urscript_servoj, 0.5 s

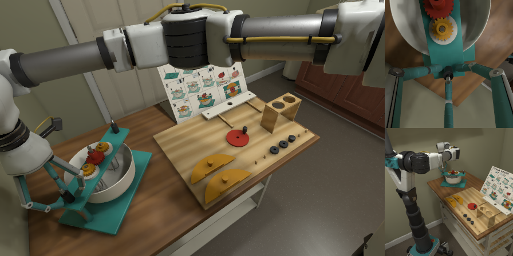R joints 82 7 -85 55 -99 89 70, 622 66 164, 0 0 -100, -92 38 0, 30, tips 0 -22 199, 18 10 199, -19 10 200. Torso joints 490. Base. Camera 216 132 616, 35 -62 -70, -89 -45 -5
servoj([1.4318, 0.1253, -1.4792, 0.9638, -1.7336, 1.5483, 1.2238])
rq_move(211)
set_thumb([0.000, -0.022, 0.199])
set_index([0.018, 0.010, 0.199])
set_middle([-0.019, 0.010, 0.200])
set_torso([0.490])
set_base([0.000, 0.000, 0.0000])

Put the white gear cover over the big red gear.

servoj([1.4951, 0.1484, -1.4534, 1.0050, -1.6982, 1.6153, 1.2390])
rq_move(206)
set_thumb([0.000, -0.024, 0.200])
set_index([0.021, 0.012, 0.199])
set_middle([-0.020, 0.012, 0.200])
set_base([0.000, 0.000, 0.0003])
